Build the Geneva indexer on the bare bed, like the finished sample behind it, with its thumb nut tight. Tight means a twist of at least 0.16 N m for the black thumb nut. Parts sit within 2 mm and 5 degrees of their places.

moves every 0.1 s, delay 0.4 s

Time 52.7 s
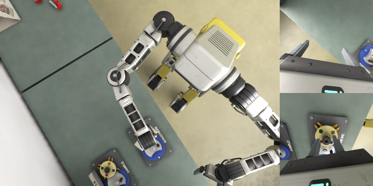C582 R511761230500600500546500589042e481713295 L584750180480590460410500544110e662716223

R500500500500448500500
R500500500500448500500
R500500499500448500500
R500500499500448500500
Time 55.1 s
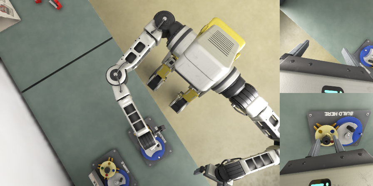C582 R511761229500600500583500444042e480706294 L584750180480590460410500544110e662716223

R500500500500535500500
R500500500500547500500
R500500500500552500500e501505499
R500500500500552500500
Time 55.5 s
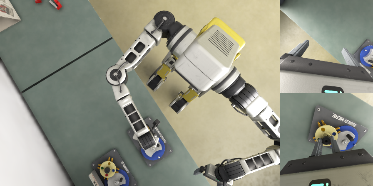C582 R511761229500600500589500455027e480706294 L584750180480590460410500544110e662716223

R500500500500552500500
R500500500500552500500
R500500500499552500500
R500500500499552500500
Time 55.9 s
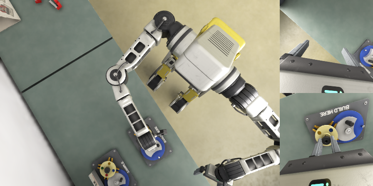C582 R511761229500600500537500407027e480708294 L584749180480590460410500544110e662716223

R500500500500553500500
R500500499500553500500
R500500499500552500500
R500500499499552500500
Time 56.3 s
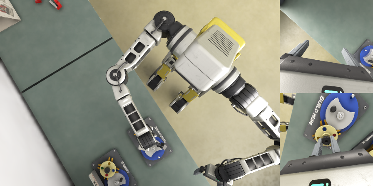C582 R511762229500600500462500407027e480708295 L584750180480590460410500544110e662716223

R500500499499552500500
R500500499500552500500
R500500499500553500500
R500500499499553500500
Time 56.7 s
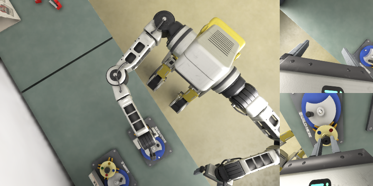C582 R511762230500600500408500460027e480709295 L584750180480590460410500544110e662716223

R500500499499552501500
R500500499500552501500
R500500499500552500500
R500500499499552500500e501505499
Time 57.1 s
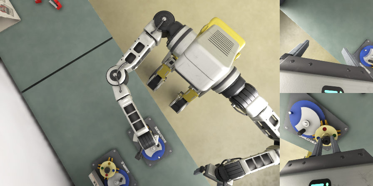C582 R511762230500600500406500535027e480710295 L584750180480590460410500544110e662716223

R499500499500553500500
R499500499500553500500
R499500499500552501500
R499500500500552500500
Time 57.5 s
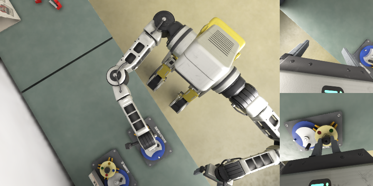C582 R511762229500600500457500590027e481711295 L584750180480590460410500544110e662716223

R499500500500552500500
R499500500500549500500
R500500500500531500500
R500500500500512500500
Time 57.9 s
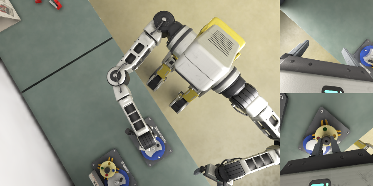C582 R511762229500600500532500595027e481713295 L584749180480590460410500544110e662716223

hold
hold
R500500500500478500515
R500500500500457500500
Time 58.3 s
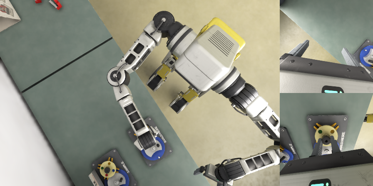C582 R511762229500600500572500570027e481714295 L584750180480590460410500544110e662716223

R500500500500448500500
R499499500500448501500
R500499500500448501500
R500500500500448500500
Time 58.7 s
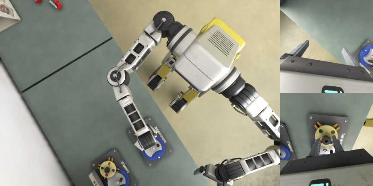C582 R511762229500600500547500588042e481713295 L584750180480590460410500544110e662716223

R500501500500448500500
R500500500500448500500
R500499500500447500500
R500500500500448500500
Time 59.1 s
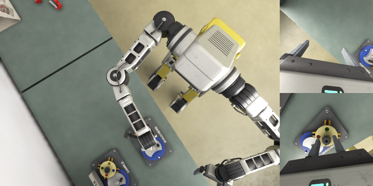C582 R511762229499600500473500596042e481711295 L584750180480590460410500544110e662716223

R500500500500448500500
R500500500500448500500
R500500500500448500500
R500500500500448500500
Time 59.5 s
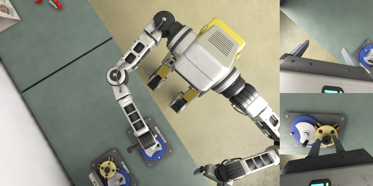C582 R511762229500600500414500550042e480710295 L584750180480590460410500544110e662716223

R500500500500447500500
R500500500500447501500
R500500500500448501500
R500500500501448500500
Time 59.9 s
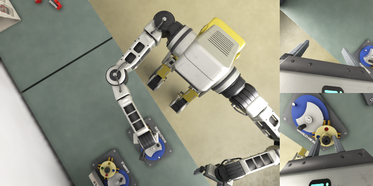C582 R511762229500600500403500476042e480709295 L584750180480590460410500544110e662716223

R500500500501448500500
R500500500500448500500
R501500500500448500500
R500500500500448500500
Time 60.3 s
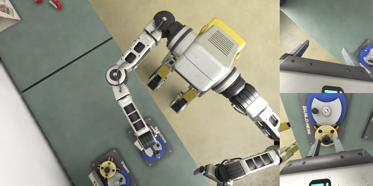C582 R511762229500600500447500415042e480708295 L584750180480590460410500544110e662716223

R500500500500447500500
R500500500500447500500
R500500500501448500500
R500500500501450500500
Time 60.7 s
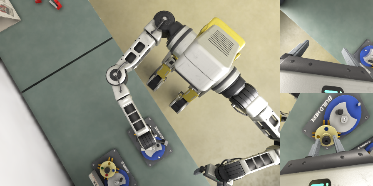C582 R511762229500600500521500402042e480707295 L584750180480590460410500544110e662716223

R500500500500459500500
R500500500500472500460
R499500500500494500460
R500500500500516500460
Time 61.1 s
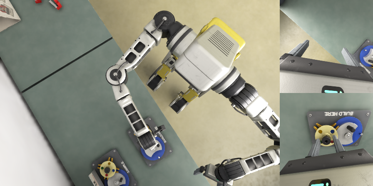C582 R511762229500600500583500444042e480706294 L584750180480590460410500544110e662716223

R500500500500535500500
R500500500500547500500e501505499
R500500500500552500500
R500500500499552500500
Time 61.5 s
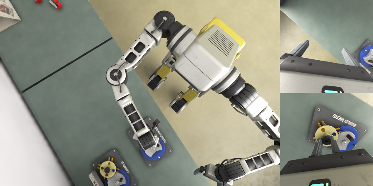C582 R511762229500600500589500455027e480706294 L584750180480590460410500544110e662716223

R500500500500552500500
R500500500500552500500
R500500500500552500500
R500500500500553500500
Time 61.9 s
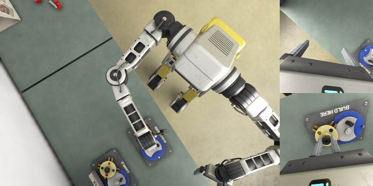C582 R511762229500600500537500407027e480708295 L584750180480590460410500544110e662716223

R500500500500553500500
R500500500499552500500
R500500500500552500500
R500500500500552500500
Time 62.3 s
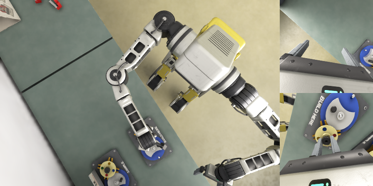C582 R511762229500600500462500407027e480708294 L584750180480590460410500544110e662716223

R500500500500552500500
R500500500500553500500
R500500500500553501500
R500500500500552500500
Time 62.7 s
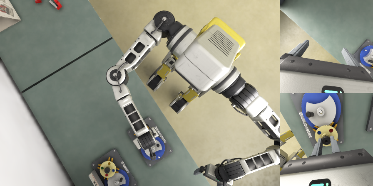C582 R511762229500600500409500460027e480709295 L584750180480590460410500544110e662716223

R500500500500552500500
R500500500500552501500
R500500500500552500500
R500500500500552500500e501506500
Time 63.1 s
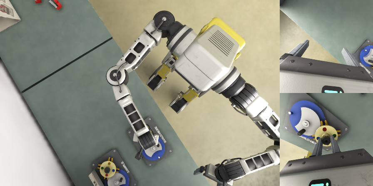C582 R511762229500600500406500535027e480710295 L584750180480590460410500544110e662716223

R500500500500553500500
R500500500500553500500
R500500500500552500500
R500500500500552500500
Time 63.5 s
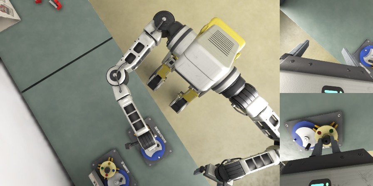C582 R511762229500600500457500590027e481711295 L584750180480590460410500544110e662716223

R500500500500552500500
R500500500500549500500
R500500500500531500500
R500500500500512500500
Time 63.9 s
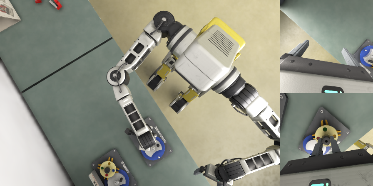C582 R511762229500600500532500595027e481713295 L584750180480590460410500544110e662716223

hold
hold
R500500500500478500516
R500500500500457500500
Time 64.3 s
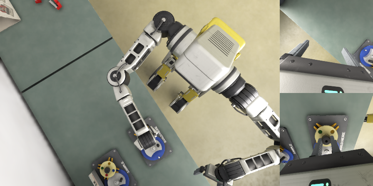C582 R511762229500600500571500570027e481714295 L584750180480590460410500544110e662716223

R500500500500448500500
R500500500500448500500
R499499500500448501500
R499499500500448501500
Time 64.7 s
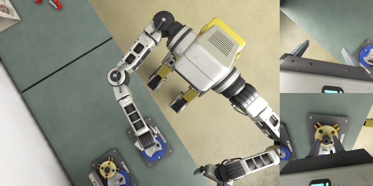C582 R511762229500600500547500588043e481713295 L584750180480590460410500544110e662716223

R500500500500448500500
R500501500500448500500
R500500500500448500500
R500500500500448500500
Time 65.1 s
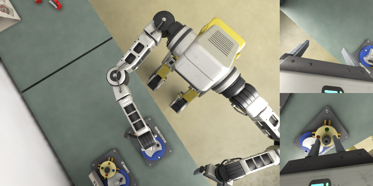C582 R511762229499600500473500596043e481711295 L584750180480590460410500544110e662716223

R500500500500448500500
R500500500500447500500
R501500500500447500500
R500500500500448500500
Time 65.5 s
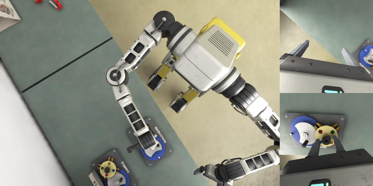C582 R511762229500600500414500550043e480710295 L584750180480590460410500544110e662716223

R500500500500448500500
R500500500501448500500
R500500500501448501500
R500500500500448500500
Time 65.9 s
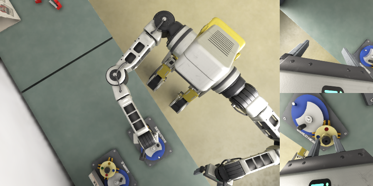C582 R511762229500600500403500476043e480709295 L584750180480590460410500544110e662716223

R500499500500448500500
R500500500500448500500
R501500499500447500500
R500500500500447500500
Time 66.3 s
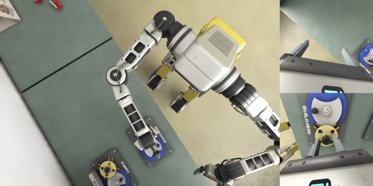C582 R511762229500600500447500415043e480708294 L584750180480590460410500544110e662716223

R500500500500448500500
R500500500500448500500
R500500500501448500500
R500500500501450500500
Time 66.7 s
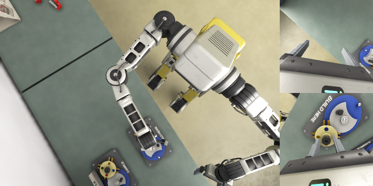C582 R511762229500600500522500402043e480707294 L584750180480590460410500544110e662716223

R500500500500459500500
R499500500500472500460
R499500500500494500460
R500500500500516500474
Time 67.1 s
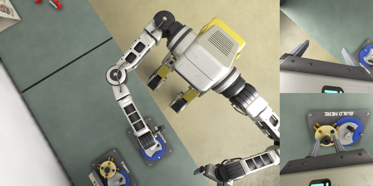C582 R511762229500600500583500444043e480706294 L584750180480590460410500544110e662716223

R500500500500535500500
R500500500500547500500e500503500
R500500500500552500500
R500500500500552500500
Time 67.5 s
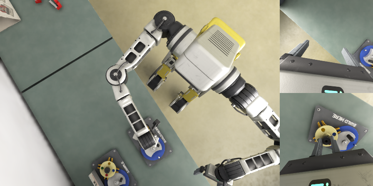C582 R511762229500600500589500455026e480706294 L584750180480590460410500544110e662716223

R500500500500552500500
R500500500500552500500
R500500500500552500500
R500500500500552500500
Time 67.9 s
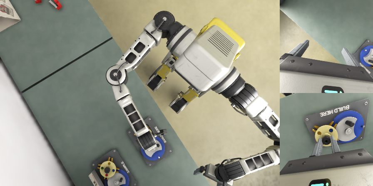C582 R511762229500600500537500407026e480707295 L584750180480590460410500544110e662716223

R500500500500553500500e501504499
R500500500500553500500
R500500500500552500500
R500500500500552500500
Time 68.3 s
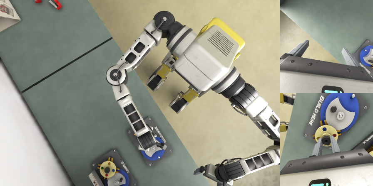C582 R511762229500600500463500407026e480708295 L584750180480590460410500544110e662716223

R500500499500552500500
R500500499499552500500
R500500499499553501500
R500500499500553500500
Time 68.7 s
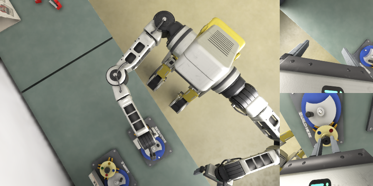C582 R511762229500600500408500460026e480709295 L584750180480590460410500544110e662716223

R500500500500552500500
R500500500499552500500
R500500500500552500500
R500500499500552500500e502506499
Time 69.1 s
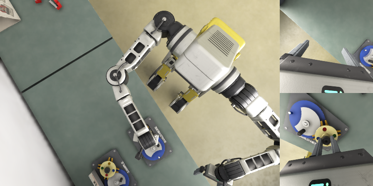C582 R511762229500600500406500535026e480710295 L584750180480590460410500544110e662716223

R500500499500552500500
R500500500500553500500
R500500500500553500500
R500500500500552500500
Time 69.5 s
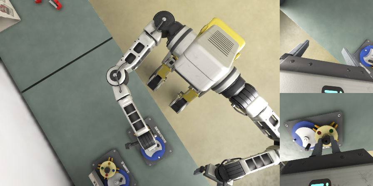C582 R511762229500600500457500590026e481711295 L584750180480590460410500544110e662716223

R500500500500552500500
R500500500500549500500
R500500500500531500500
R500500500500512500500
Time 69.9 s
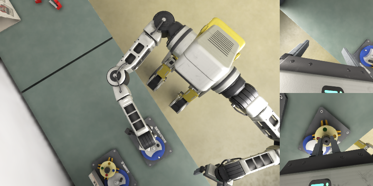C582 R511762229500600500532500595026e481713295 L584750180480590460410500544110e662716223

hold
hold
R500500500500478500516
R500500500500456501500
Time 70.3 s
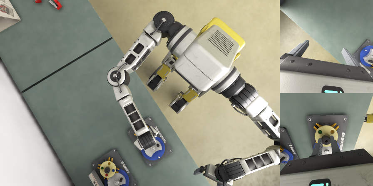C582 R511762229500600500572500570026e481714295 L584750180480590460410500544110e662716223

R500500500500446501500
R500500500500446500500
R499499500500446500500
R499500500500446500500
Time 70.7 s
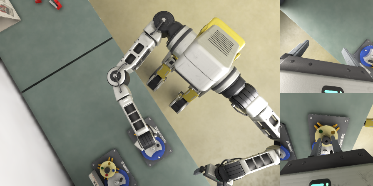C582 R511762229500600500547500588042e481713295 L584750180480590460410500544110e662716223

R500500500500446500500
R500500500500447500500
R500500500500447500500
R500500500500446500500
